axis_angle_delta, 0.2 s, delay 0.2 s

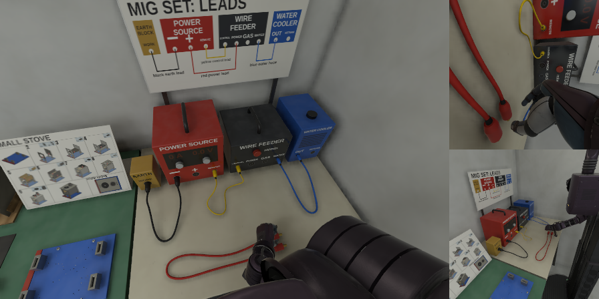R 207 -278 51, -14 -69 -71, 98 -20 0, 20, tips 13 17 105, 13 62 105, 6 36 62, -8 34 55, -18 32 50. Base. Head -27 50. Camera 117 -37 758, 57 -29 -77, -45 -89 0

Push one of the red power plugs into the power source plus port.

position: 0.1 -0.9 -2.9; rotation: 0.04 -0.07 -1.00 1.4; gripper: 2.0; thumb: 0.0 0.0 0.0; index: 0.0 0.0 0.0; middle: 0.0 0.0 0.0; ring: 0.0 0.0 0.0; little: 0.0 0.0 0.0
base: 0.0 0.0 0.0
head: 0.1 0.0
